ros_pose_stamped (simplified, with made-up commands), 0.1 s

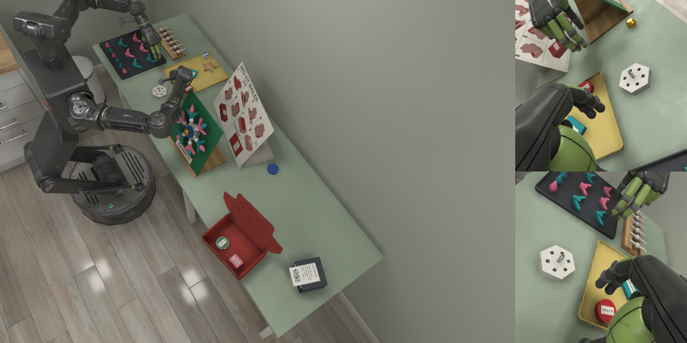R 482 -132 981, 0 0 -100, 15 99 0, 65, tips 15 7 124, 24 86 126, 6 86 125, -10 40 66, -21 39 60. L 480 134 983, 0 0 -100, -11 99 0, 80, tips 15 1 124, 24 -94 125, 6 -94 125, -10 -40 66, -21 -39 59. Base. Camera 15 -1303 2444, 33 34 -88, 83 -55 10
right_pose: {position: {x: 0.4822, y: -0.1321, z: 0.9811}, orientation: {x: 0.077, y: 0.997, z: 0.000, w: 0.000}}
right_gripper: {position: 0.0645}
right_thumb: {thumb_x: 0.0150, thumb_y: 0.0068, thumb_z: 0.1242}
right_index: {index_x: 0.0236, index_y: 0.0864, index_z: 0.1255}
right_middle: {middle_x: 0.0060, middle_y: 0.0864, middle_z: 0.1253}
right_ring: {ring_x: -0.0098, ring_y: 0.0402, ring_z: 0.0660}
right_little: {little_x: -0.0212, little_y: 0.0392, little_z: 0.0596}
left_pose: {position: {x: 0.4801, y: 0.1340, z: 0.9833}, orientation: {x: 0.055, y: -0.998, z: 0.000, w: 0.001}}
left_gripper: {position: 0.0796}
left_thumb: {thumb_x: 0.0147, thumb_y: 0.0007, thumb_z: 0.1243}
left_index: {index_x: 0.0237, index_y: -0.0940, index_z: 0.1253}
left_middle: {middle_x: 0.0064, middle_y: -0.0940, middle_z: 0.1252}
left_ring: {ring_x: -0.0098, ring_y: -0.0404, ring_z: 0.0661}
left_little: {little_x: -0.0213, little_y: -0.0393, little_z: 0.0592}
base: {forward: 0.0000, left: 0.0000, turn_left: 0.000}

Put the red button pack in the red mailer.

right_pose: {position: {x: 0.4907, y: -0.1261, z: 0.9740}, orientation: {x: 0.124, y: 0.992, z: 0.000, w: 0.000}}
right_gripper: {position: 0.0647}
right_thumb: {thumb_x: 0.0151, thumb_y: 0.0065, thumb_z: 0.1242}
right_index: {index_x: 0.0236, index_y: 0.0862, index_z: 0.1255}
right_middle: {middle_x: 0.0060, middle_y: 0.0862, middle_z: 0.1253}
right_ring: {ring_x: -0.0098, ring_y: 0.0403, ring_z: 0.0658}
right_little: {little_x: -0.0208, little_y: 0.0391, little_z: 0.0592}
left_pose: {position: {x: 0.4802, y: 0.1342, z: 0.9831}, orientation: {x: 0.055, y: -0.998, z: 0.001, w: 0.001}}
left_gripper: {position: 0.0795}
left_thumb: {thumb_x: 0.0148, thumb_y: 0.0000, thumb_z: 0.1243}
left_index: {index_x: 0.0237, index_y: -0.0940, index_z: 0.1252}
left_middle: {middle_x: 0.0063, middle_y: -0.0941, middle_z: 0.1252}
left_ring: {ring_x: -0.0099, ring_y: -0.0401, ring_z: 0.0656}
left_little: {little_x: -0.0211, little_y: -0.0393, little_z: 0.0592}
base: {forward: -0.0001, left: -0.0001, turn_left: 0.000}
